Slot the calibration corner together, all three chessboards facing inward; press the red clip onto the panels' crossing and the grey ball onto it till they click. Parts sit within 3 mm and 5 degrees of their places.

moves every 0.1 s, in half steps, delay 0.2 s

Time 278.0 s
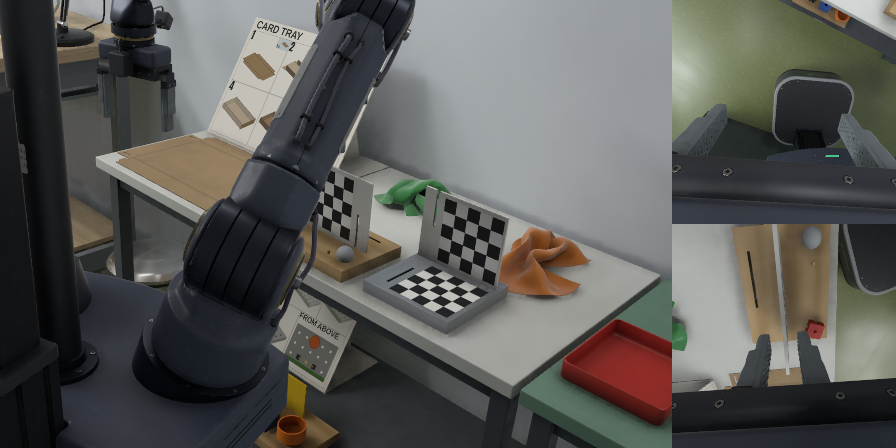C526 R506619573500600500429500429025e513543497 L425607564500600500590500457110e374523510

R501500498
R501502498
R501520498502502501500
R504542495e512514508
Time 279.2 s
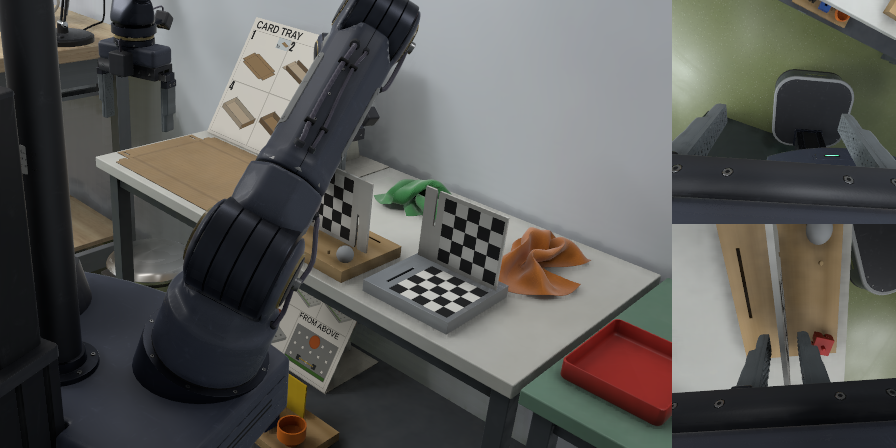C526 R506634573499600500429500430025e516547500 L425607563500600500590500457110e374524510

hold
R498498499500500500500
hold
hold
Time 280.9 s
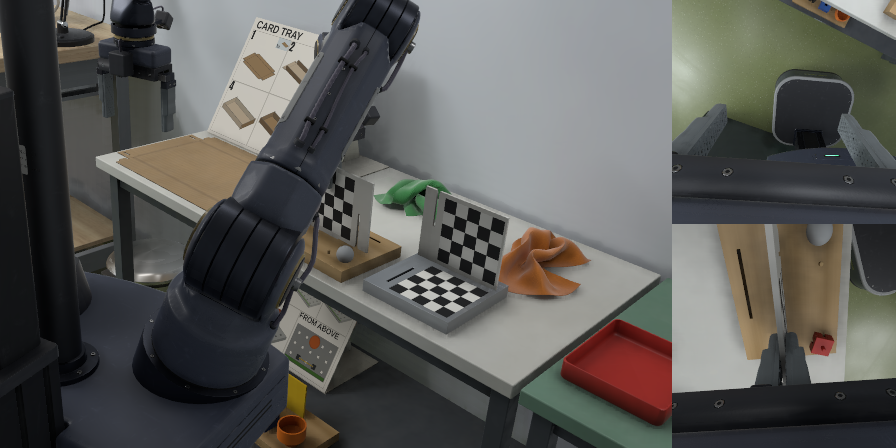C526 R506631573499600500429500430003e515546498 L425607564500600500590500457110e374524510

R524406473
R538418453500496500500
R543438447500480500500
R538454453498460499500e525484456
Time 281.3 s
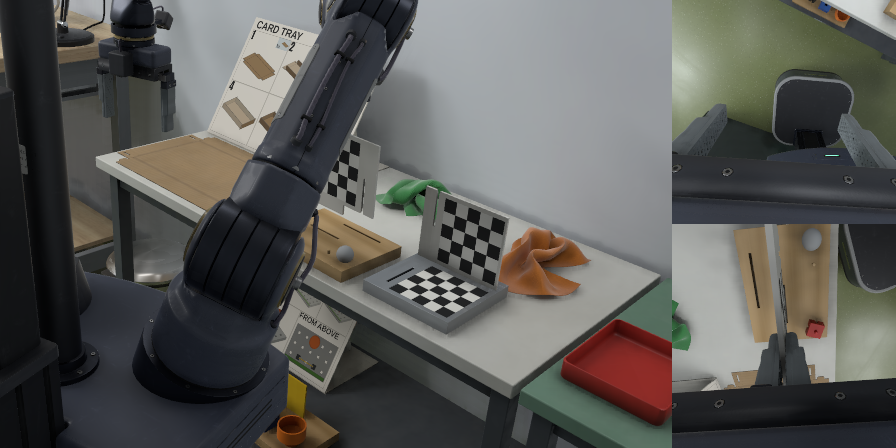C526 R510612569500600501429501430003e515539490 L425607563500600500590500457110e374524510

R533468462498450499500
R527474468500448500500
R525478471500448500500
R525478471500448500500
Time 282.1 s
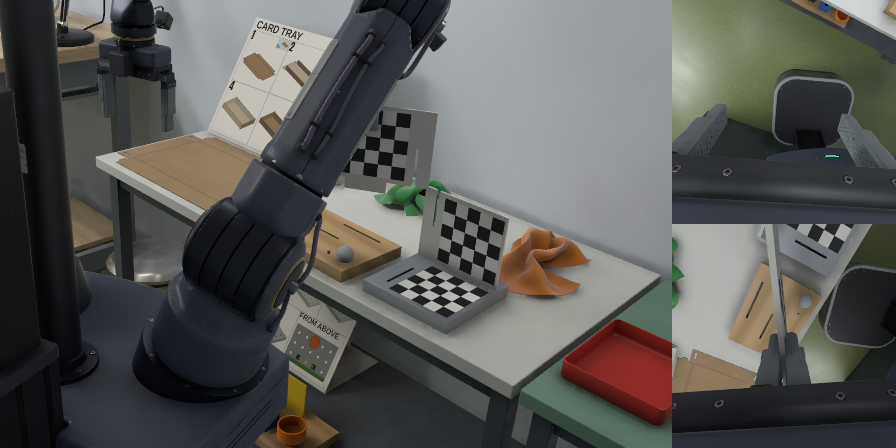C526 R522600556500600501484501401003e522535477 L425607563500600500590500457110e374523510

R526482470500448500500
R526482470498448499500
R525484468500448500500
R525488468500448500500
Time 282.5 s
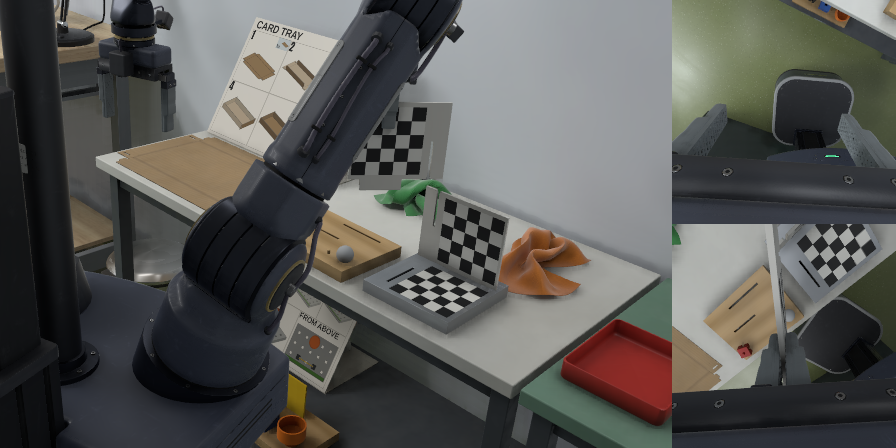C526 R528597550500600500523501403003e524534471 L425607563500600500590500457110e374523510

R525488468500450500500e514502475
R526490470498452499500
R527494468498462499500
R523500470500474500500
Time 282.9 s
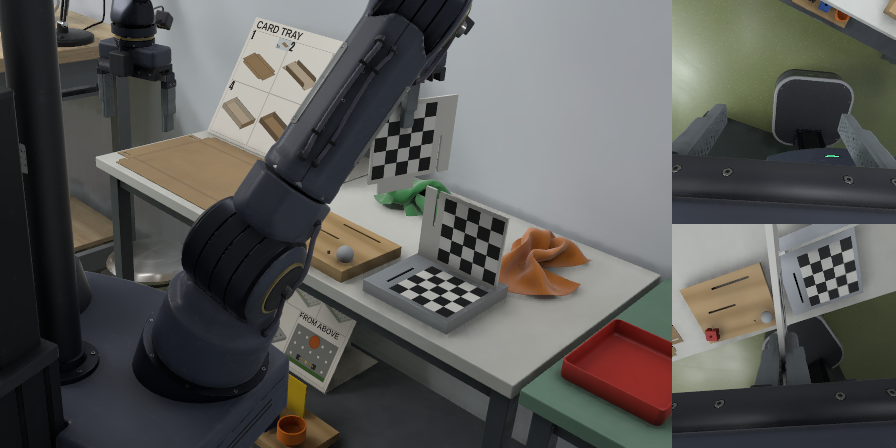C526 R534594543499600500561500421003e527534464 L425607563500600500590500457110e374523510

R514502481500488500500
R505498491
hold
hold
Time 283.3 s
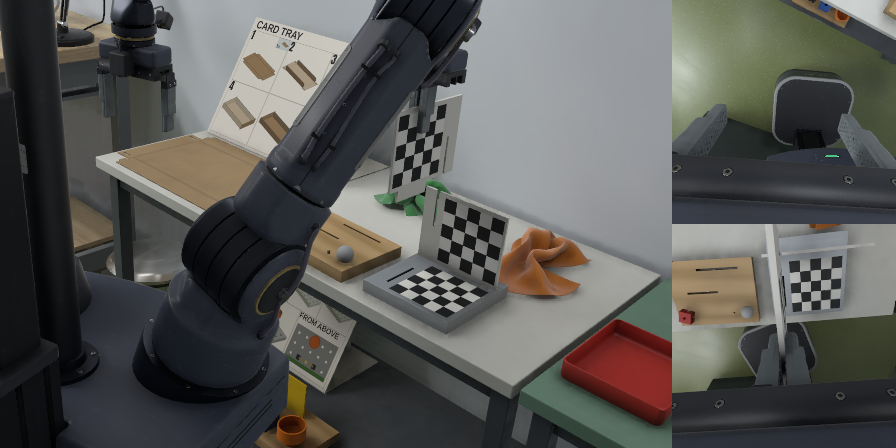C526 R539594538500600500573500432003e527533460 L426607563500600500590500457110e374523510

R497516500
R497536500
R498544499
R498542499
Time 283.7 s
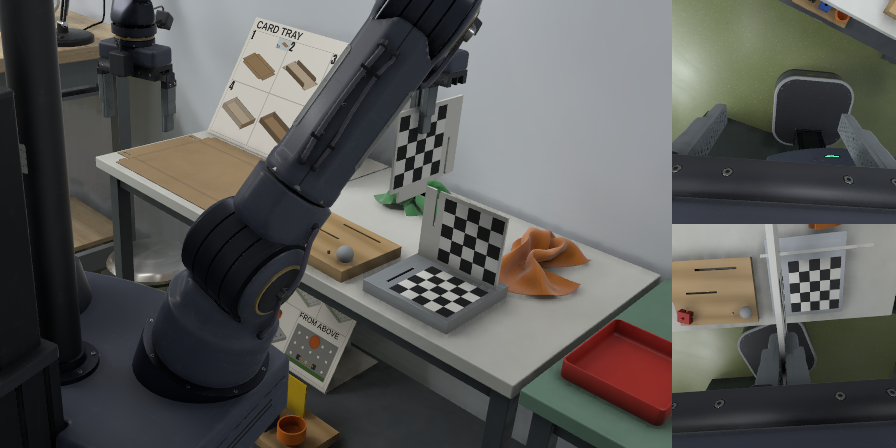C526 R539596538500600500573500431003e527533461 L425607563500600500590500457110e374523510

R498550499
R498560499
R498560499
R498550499
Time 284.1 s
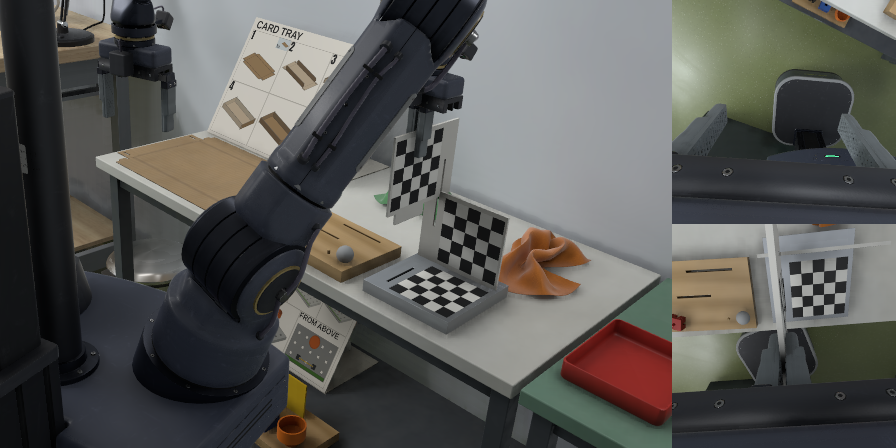C526 R539607538500600500573500431003e529535462 L425607563500600500590500457110e374523510

R498528499
hold
hold
R498498499500498500500
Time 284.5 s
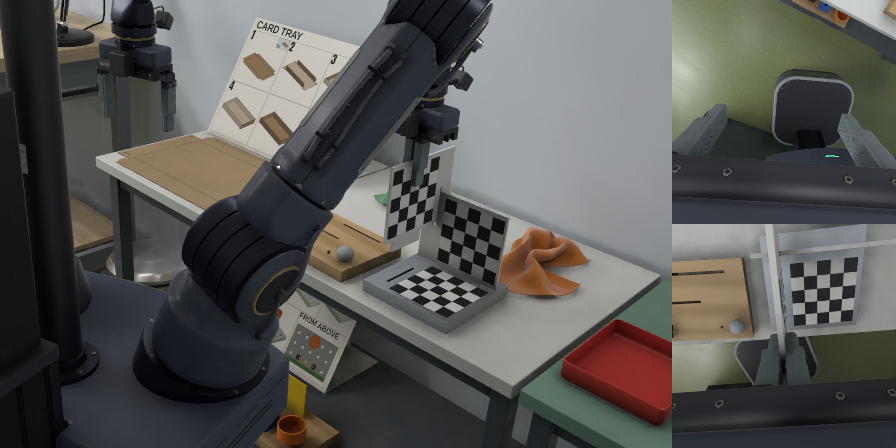C526 R539616538500600500573500431003e530536463 L426607563500600500590500457110e374523510

R498498499
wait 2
R498500499
R498502499
R500504497
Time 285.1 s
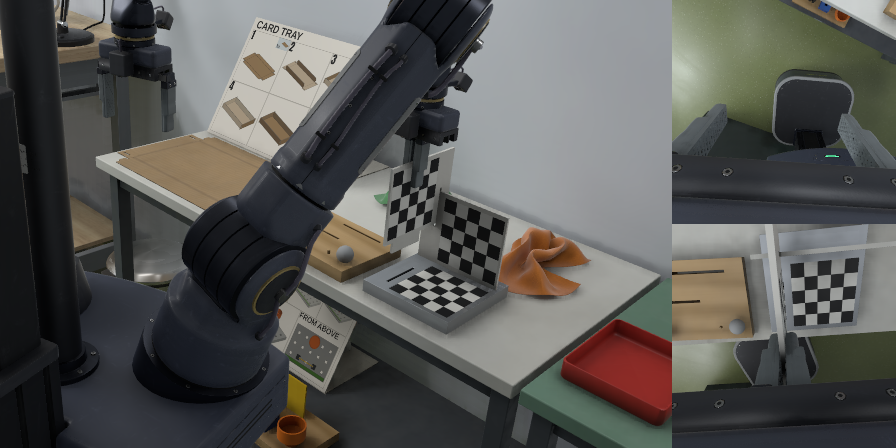C526 R539616538500600499573500432003e530536463 L426607563500600500590500457110e374523510

R500506497
R500506497
R500508497
R498508499
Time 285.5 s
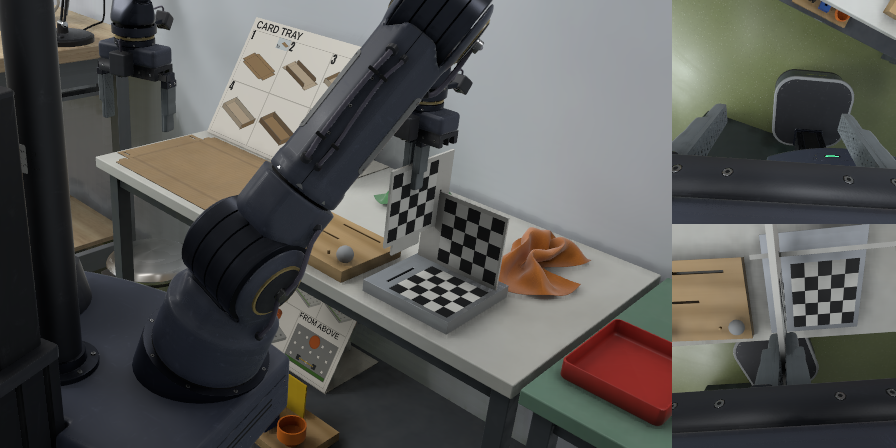C526 R539618538500600499573500432003e531536464 L426607563500600500590500457110e374523510

R498508499
R498508499
R500510497
R500510497
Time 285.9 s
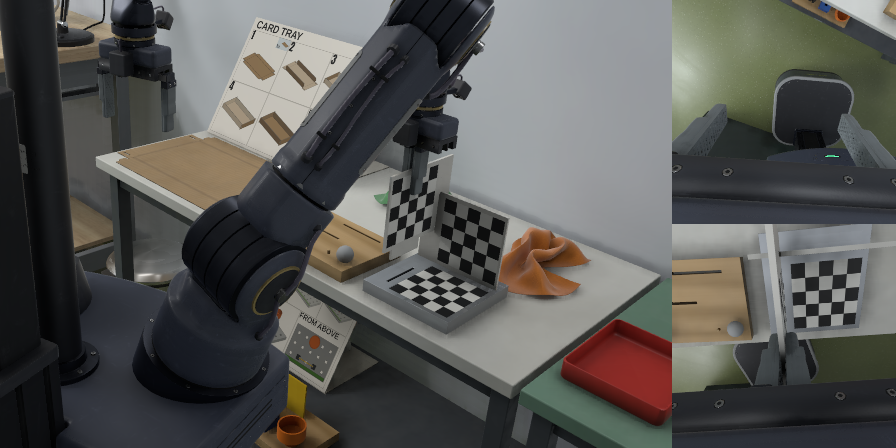C526 R539620538500600499573500432003e531537464 L426607563500600500590500457110e374523510

R498510499
R498510499
R498510499
R498510499
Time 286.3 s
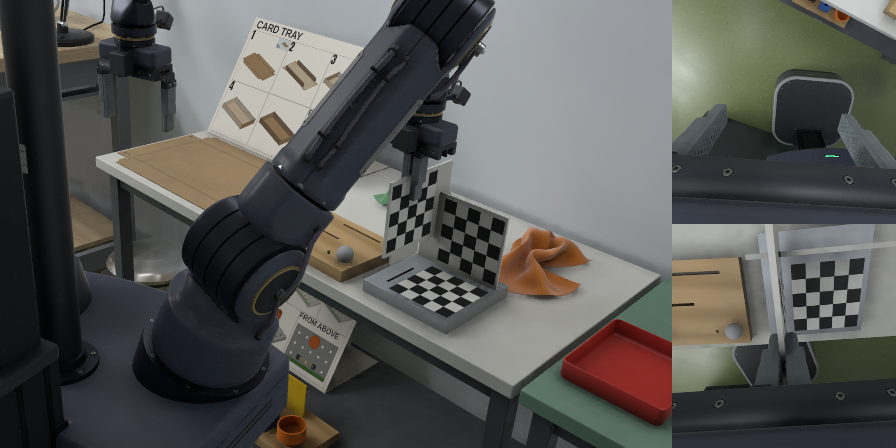C526 R539622538500600499573500432003e532537465 L426607563500600500590500457110e374523510

R498510499
R500510497
R500508497
R498508499
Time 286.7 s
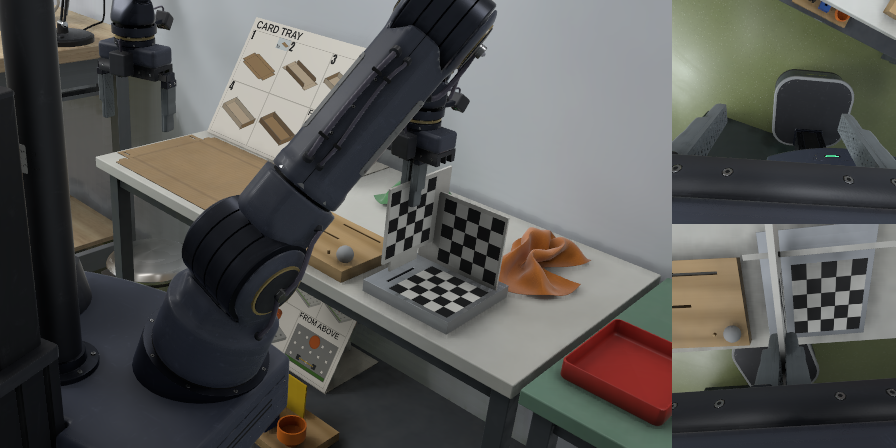C526 R539625538500600499573500432003e532538466 L426607563500600500590500457110e374523510

R498510499
R498510499
R498506499
hold
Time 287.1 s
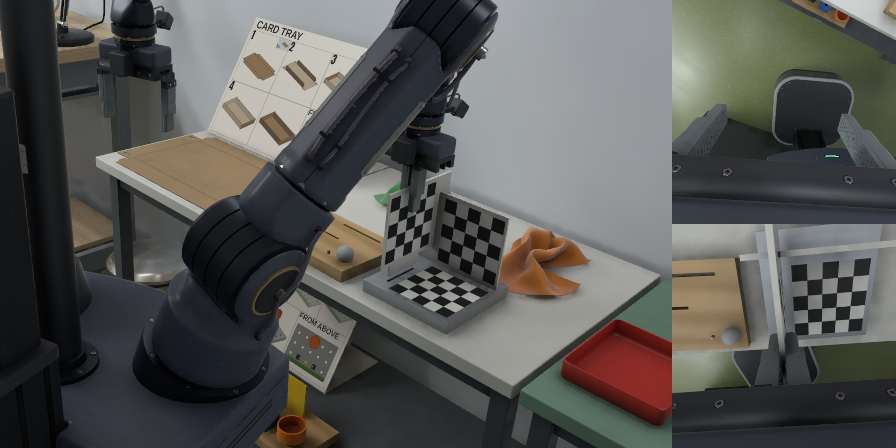C526 R539627538500600499573500432003e533539466 L426607563500600500590500457110e374523510

hold
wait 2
R498500499
R498502499
R498504499
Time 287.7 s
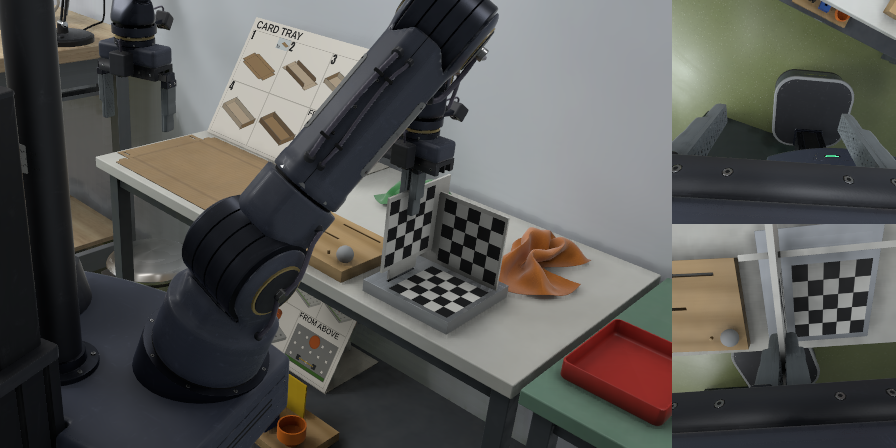C526 R539628538500600499573500432003e533539466 L426607563500600500590500457110e374523510

R498504499
R500504497
R500506497
R498508499
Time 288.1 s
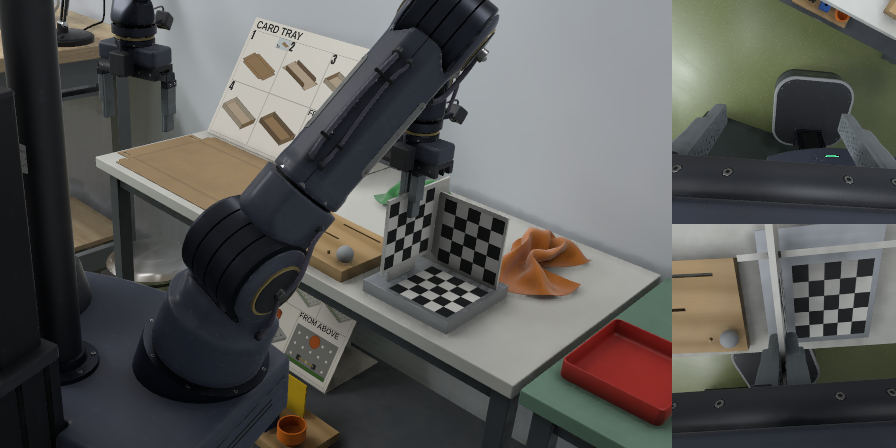C526 R539630538500600499573500432003e533539467 L426607563500600500590500457110e374523510

R498510499e508508499
R498508499
R498508499
R498510499
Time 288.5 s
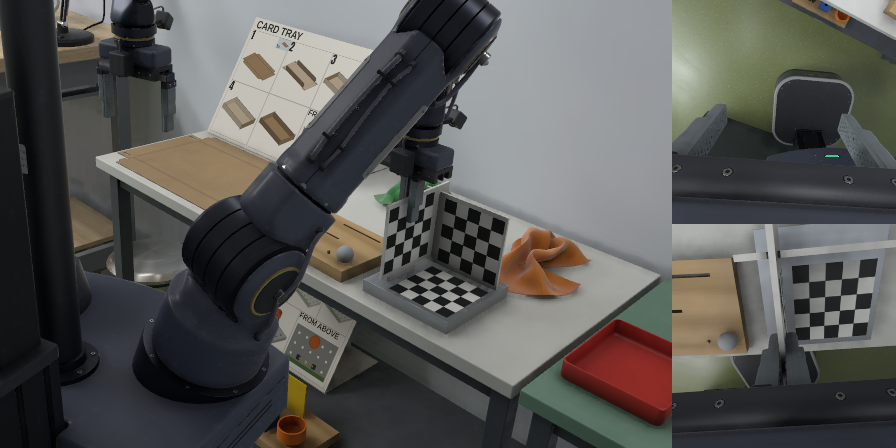C526 R539632538500600499573500432003e534540467 L425607563500600500590500457110e374523510

R498510499
R498510499
hold
hold
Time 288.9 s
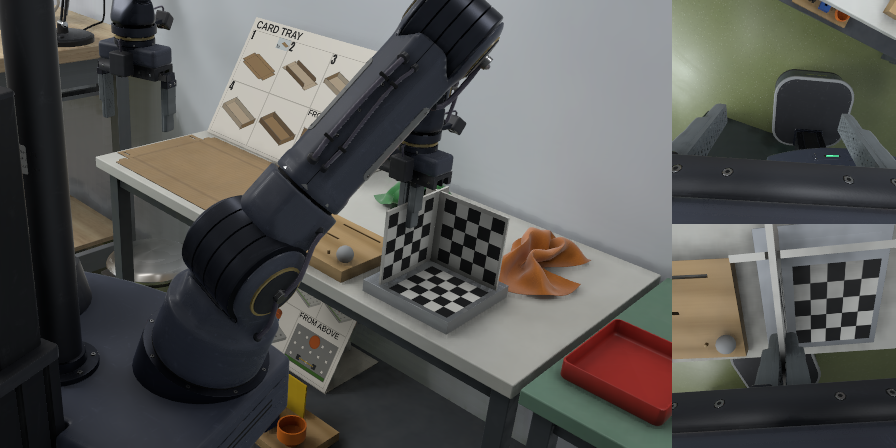C526 R539634538500600500573500432003e535541468 L426607563500600500590500457110e374524510

R498498499
hold
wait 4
R498500499502500501522
hold
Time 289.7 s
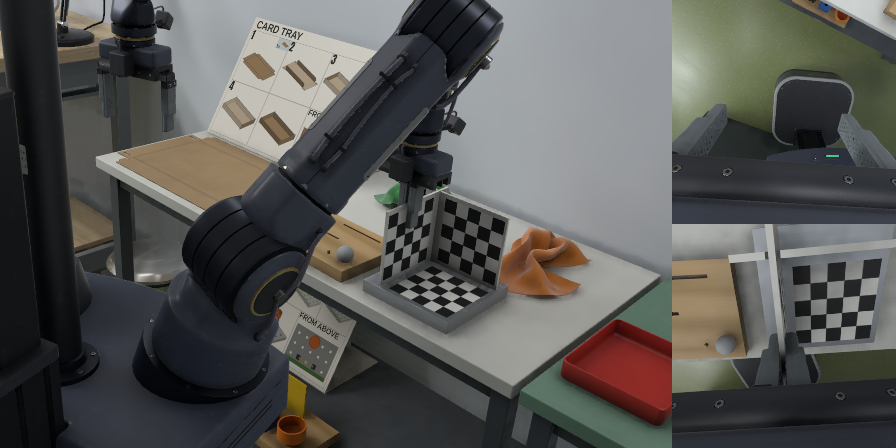C526 R539634538500600500573500432003e535541468 L426607563500600500590500457110e374524510

hold
hold
hold
hold
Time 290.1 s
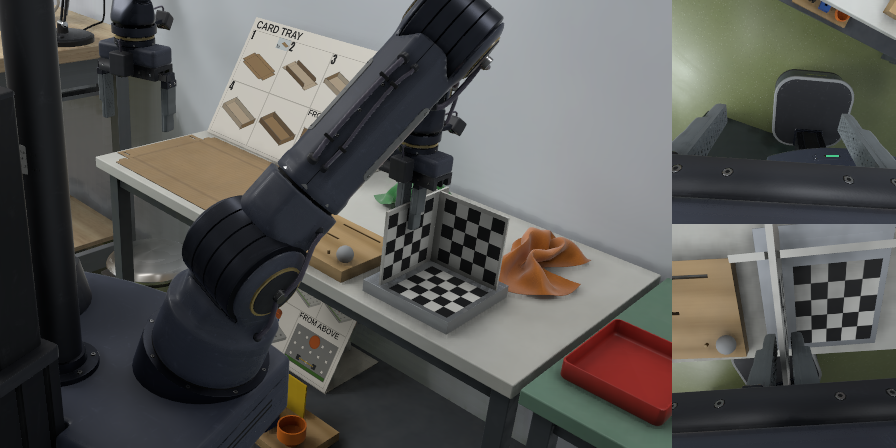C526 R538634538499600500573500432025e535541468 L426607563500600500590500457110e374524510

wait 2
R500488497
R500464497
R497438500500502500521
R488424505
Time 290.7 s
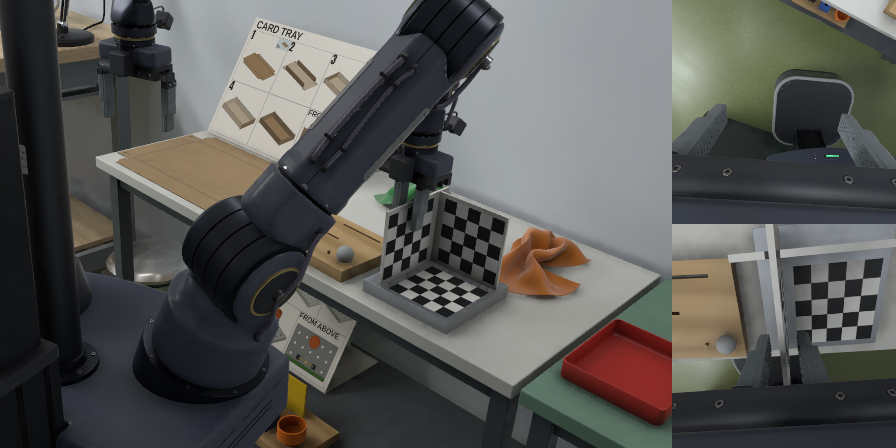C526 R539633538499600500573501432025e535541467 L426607563500600500590500457110e374524510

R470436519500504500500
R442478542500508500500
R421518558498514499500
R414534560500520500500
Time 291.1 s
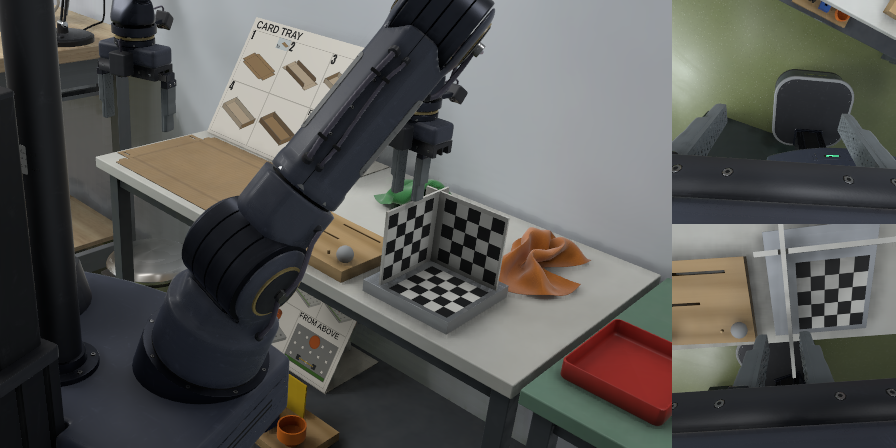C526 R536620540499600500572501431037e531537465 L425607563500600500590500457110e374524510

R411536557500522500500e487522570
R411538557501522498500e483526572
R411542557503520500500
R412544559502520501500
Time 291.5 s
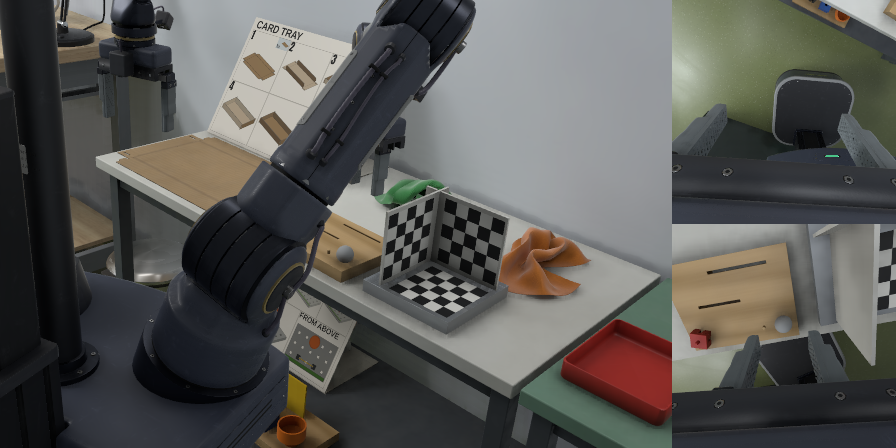C526 R516626554500600499561500421046e527542483 L425607563500600500590500457110e374524510

R416544557500520500500
R420546555501520498500
R430546548503516500500
R443546535502510501500
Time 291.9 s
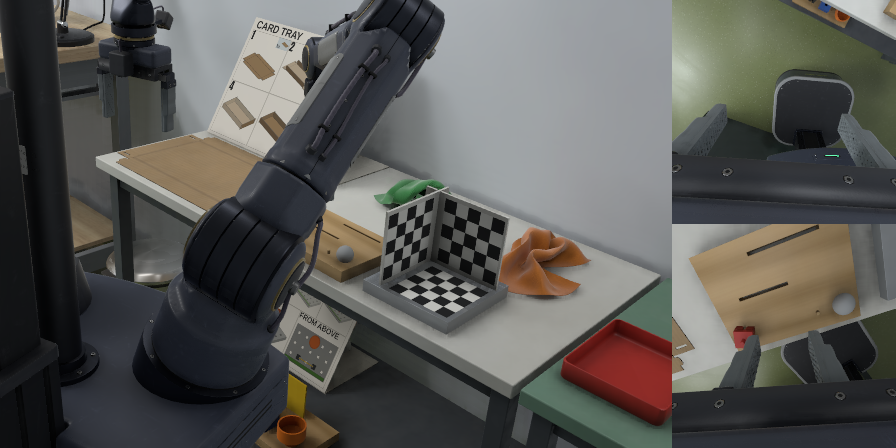C526 R498636566500600499549500413046e519548499 L425607563500600500590500457110e374524510

R465536520502506501500
R483518507
hold
hold
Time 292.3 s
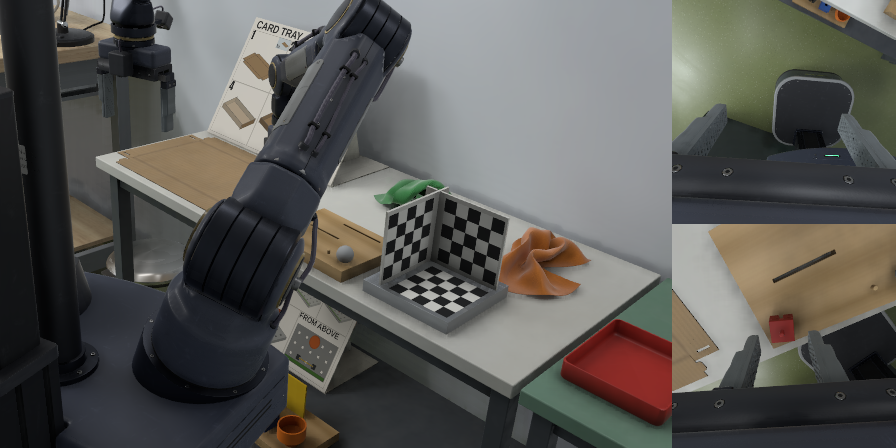C526 R488644573500600500542500409046e514553506 L425607564500600500590500457110e374524510

hold
R500516497500498500500
R501534496498496499500
R502540494e507522514
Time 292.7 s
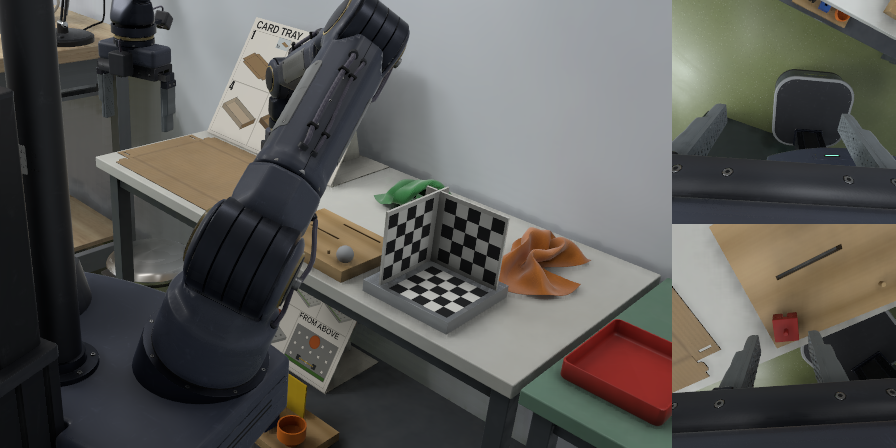C526 R488645573499600501542501409046e514553506 L425607563500600500590500457110e374524510

R503530497
R500516497
R501504498
hold
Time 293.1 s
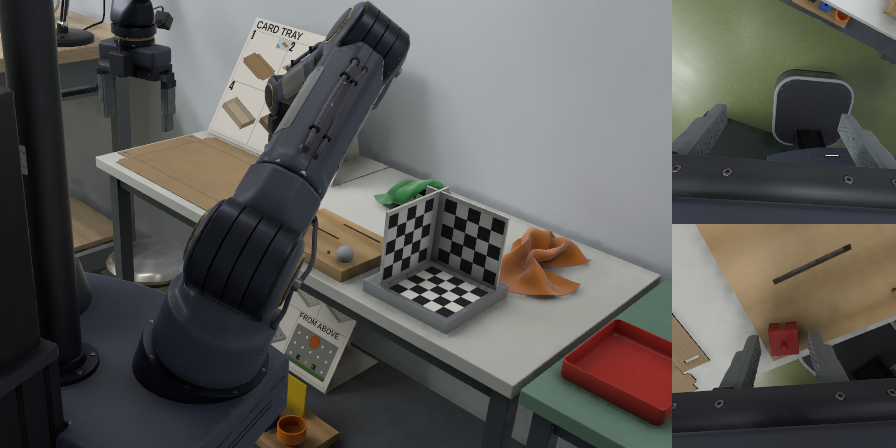C526 R488653573500600500544500410046e514557509 L425607563500600500590500457110e374524510

R501498498500500500460
R500498497500500500460
R500498497502500501460
hold
hold
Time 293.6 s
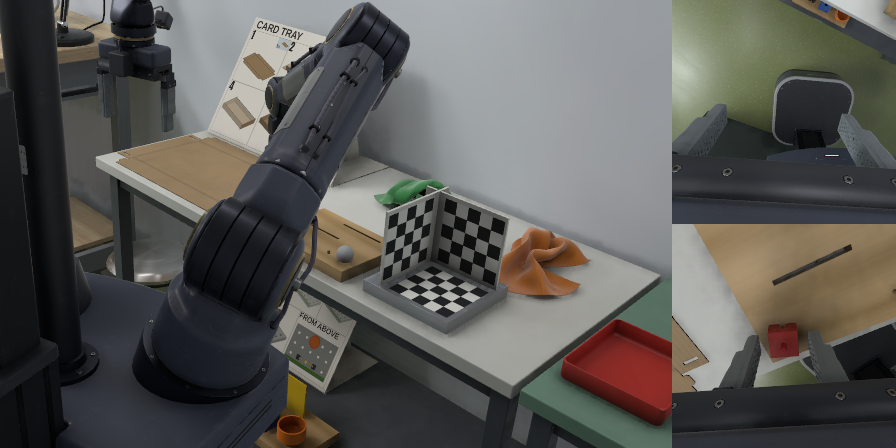C526 R488653573500600500544500410046e515557509 L425607563500600500590500457110e374524510

R500498500500500500466
hold
hold
hold
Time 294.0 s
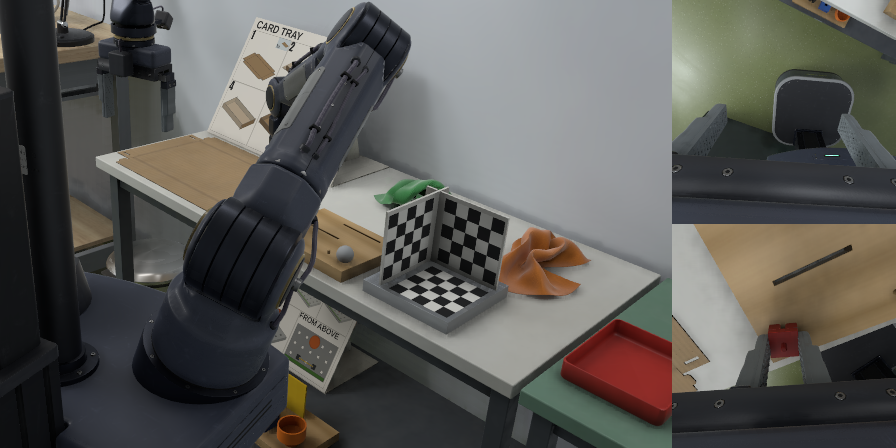C526 R488653573500600500544500410027e515557509 L425607563500600500590500457110e374524510

R500498497
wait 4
R503476497
R510450495
R536436486500496500500
R566436475500492500500
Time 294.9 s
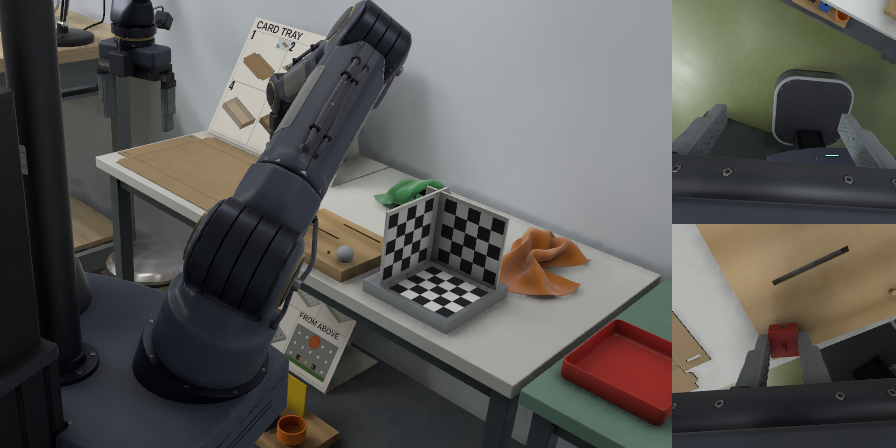C526 R489648572500600500544501410027e515554507 L425607564500600500590500457110e374524510

R586440468500486500500
R591444465498484499500
R594446468498482499500e542484449
R596448472500482500500e542490452
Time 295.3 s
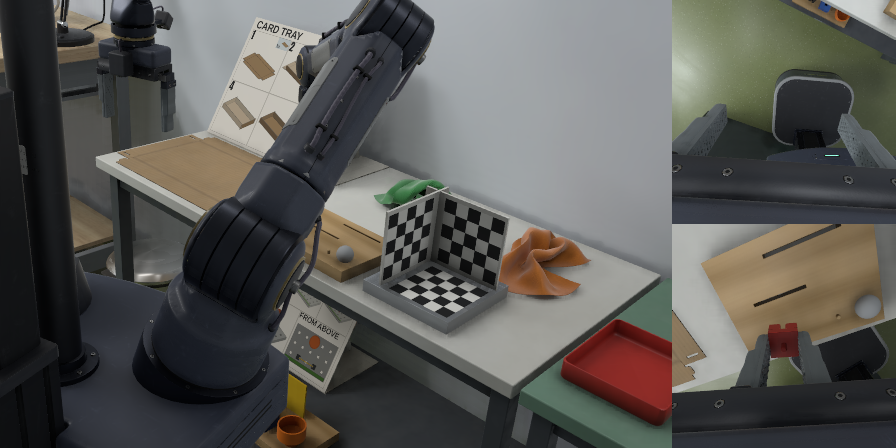C526 R502637568500600501550501413027e520549499 L425607563500600500590500457110e374524510

R599450472500482500500
R596454469500482500500
R594452468498482499500
R591456468498482499500
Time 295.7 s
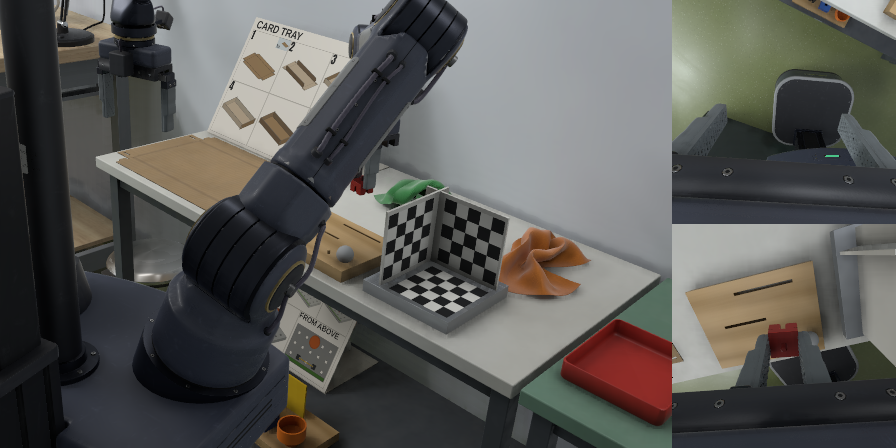C526 R525625561500600501562501422027e530545485 L425607563500600500590500457110e374523510

R591462468498484499500
R588474468500486500500
R573490473500490500500
R551506481e519514490
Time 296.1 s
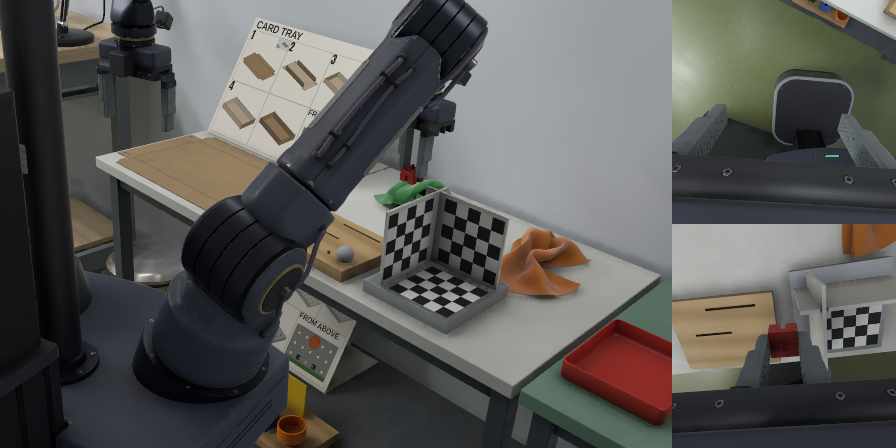C526 R545617555500600500571500430027e534545478 L425607563500600500590500457110e374523510

R525508490
R508502497
hold
hold
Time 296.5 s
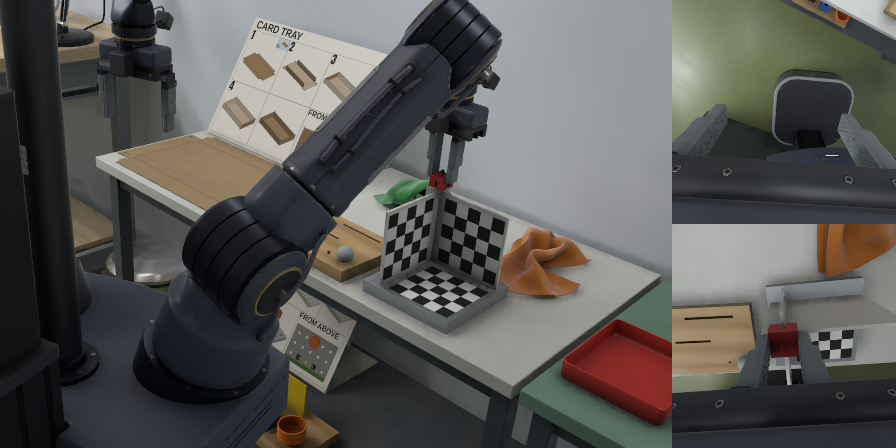C526 R552618553500600500573500431027e537546477 L426607563500600500590500457110e374524510

hold
hold
hold
R497500497
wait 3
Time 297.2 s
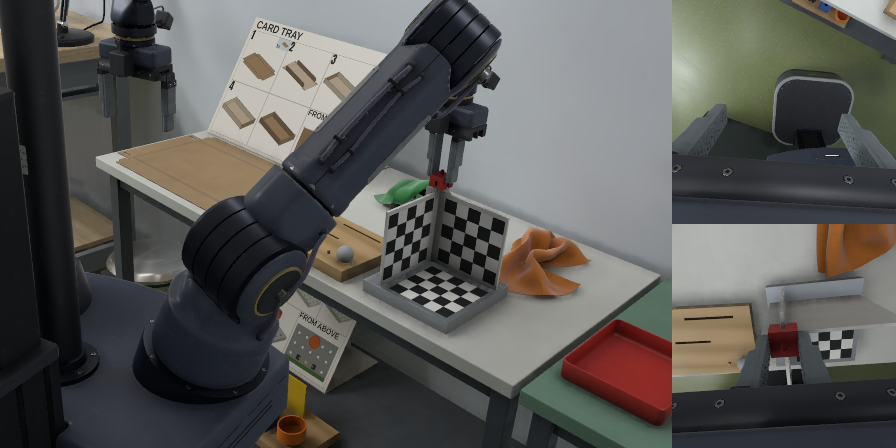C526 R552619552500600500573500431027e537546477 L426607563500600500590500457110e374524510

R498498499
R497502497500498500500
R496506499
R497506497
R497506497
R498504499
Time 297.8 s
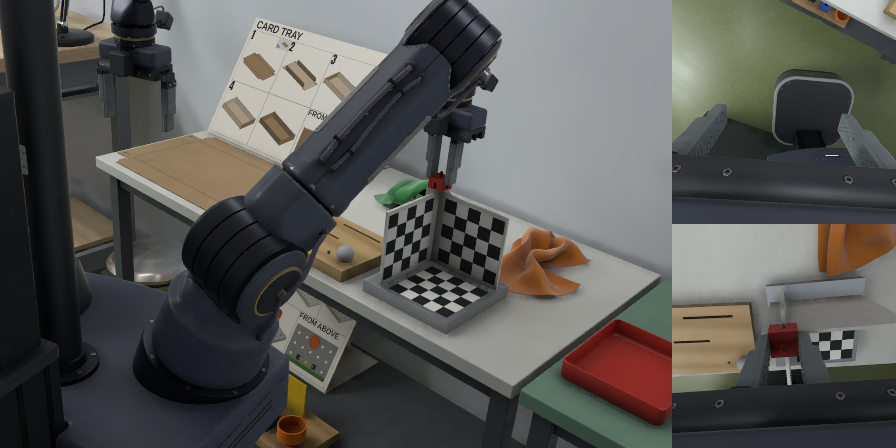C526 R552620552500600500573500432027e537547477 L426607563500600500590500457110e374524510

R498506499
R500506497
R498506496
R498508496
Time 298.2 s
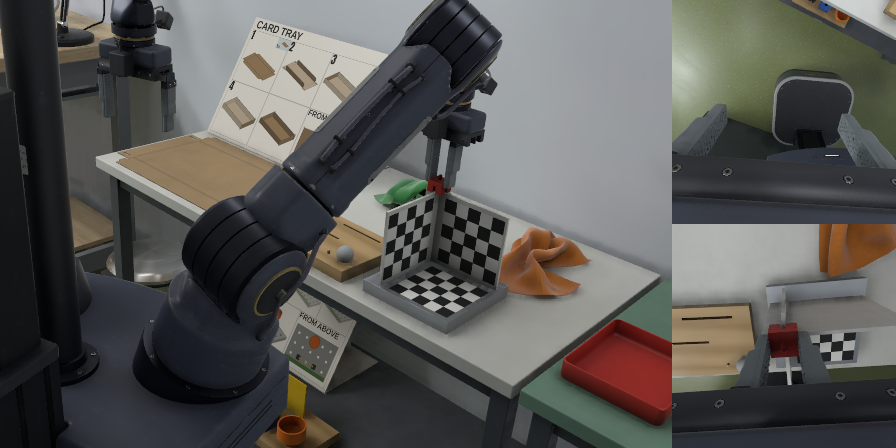C526 R552621552500600500573500432027e537547477 L426607563500600500590500457110e374524510

R498510499
R498510499
R498508499
R500506497
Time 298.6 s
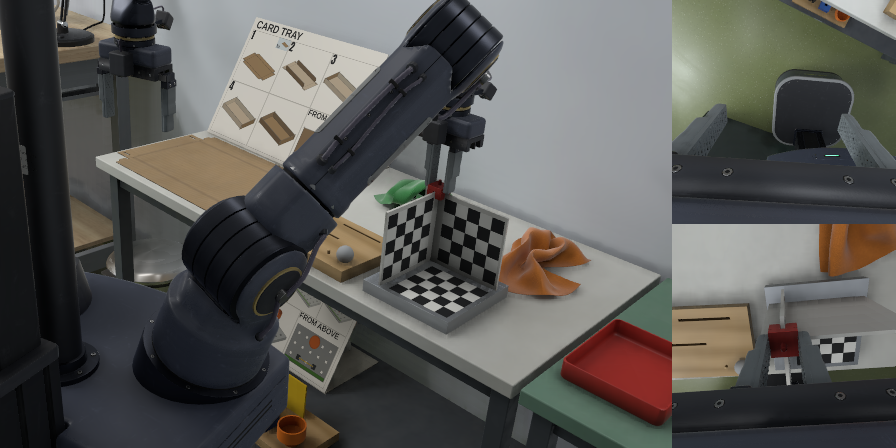C526 R552623552500600500573500432027e537547477 L426607563500600500590500457110e374524510

hold
hold
R498498499500500500500
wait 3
R498498499500500500519
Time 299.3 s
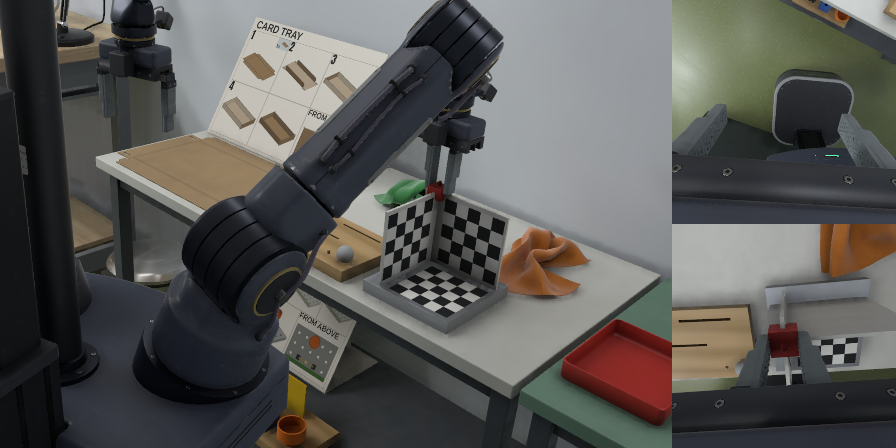C526 R552623552499600500573500432027e537547477 L426607563500600500590500457110e374524510

hold
hold
hold
hold
hold
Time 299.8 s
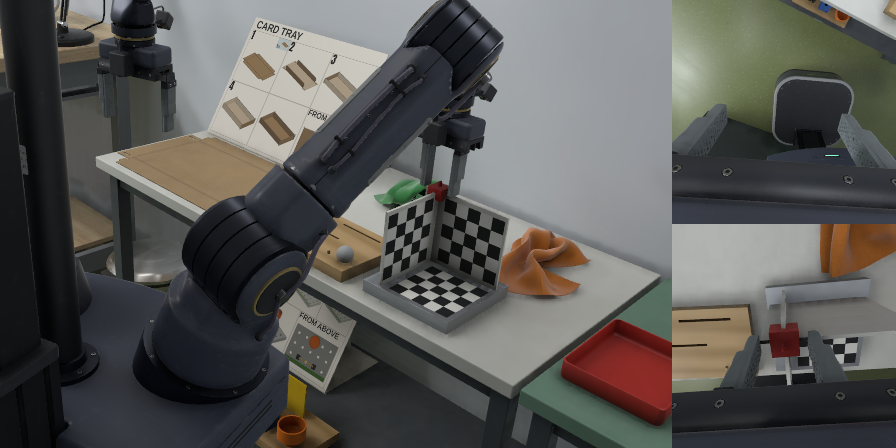C526 R552623552499600500573500432046e537547477 L426607563500600500590500457110e374524510

R498496499
R493480496
R480464493498494499500
R447474488498478499500
R417496483500464500500
R404520483500452500500
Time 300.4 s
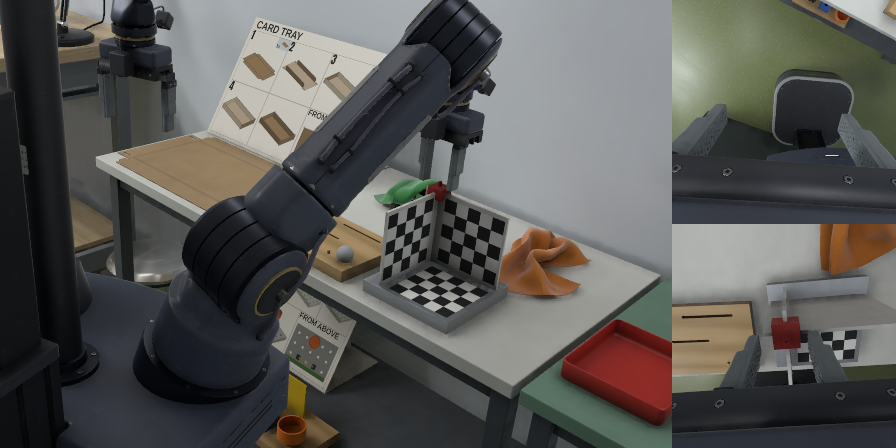C526 R549619552500600499575500434046e535544475 L426607563500600500590500457110e374524510

R407536485500450500500
R411554487500448500500
R420564489502448501500
R431574488502448501500e513522525
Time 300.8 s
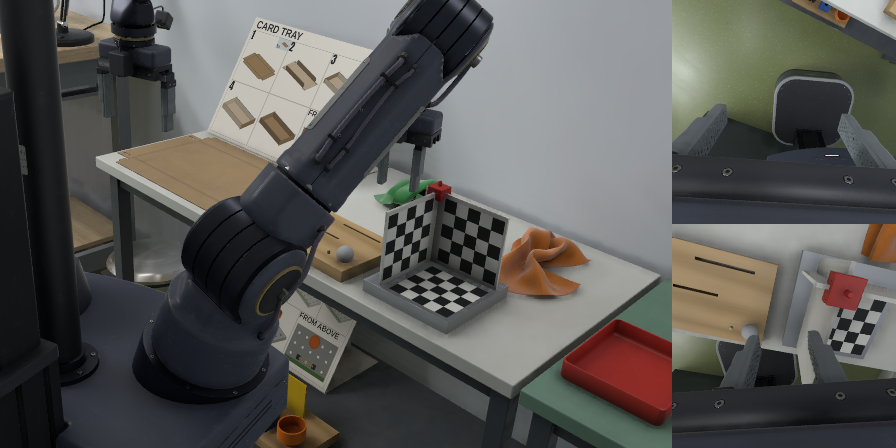C526 R529624549500600499593499463046e533542474 L425607563500600500590500457110e374524510

R444580491502452501500e516530530
R467570495500468500500e515528529
R483556498500482500500
R494528498
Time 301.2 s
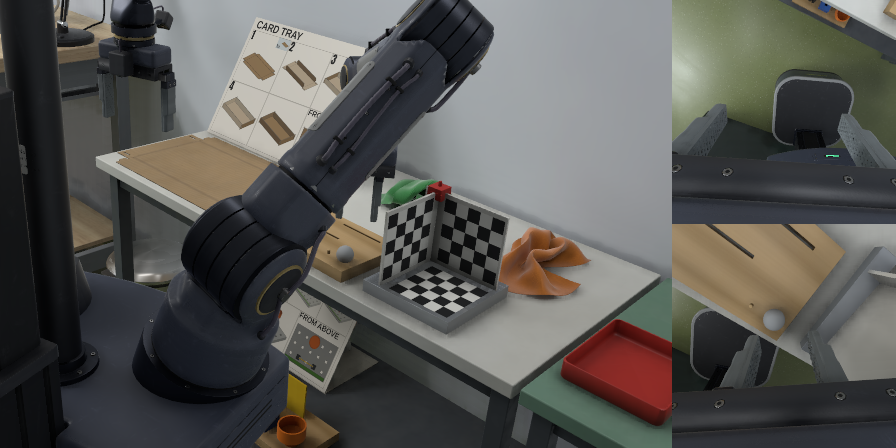C526 R516641547500600500600500499046e535547480 L425607563500600500590500457110e374524510

hold
R501498498
hold
hold
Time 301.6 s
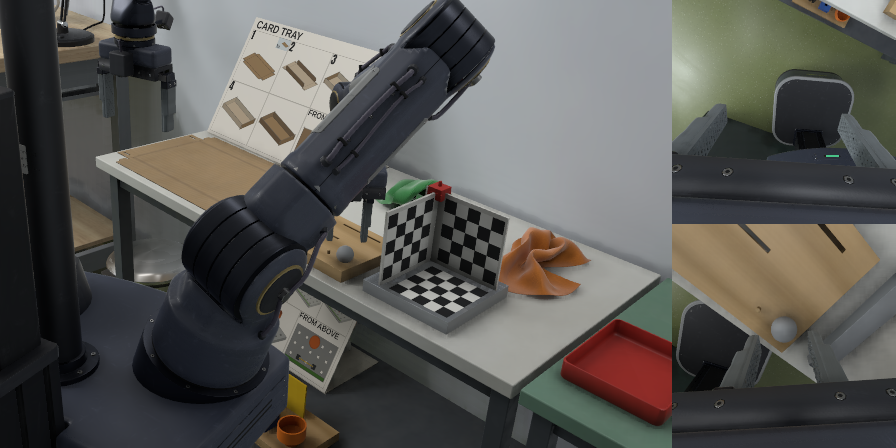C526 R515646547500600500600500503046e536549482 L425607563500600500590500457110e374524510

hold
R498522499
R498542499
R498544499
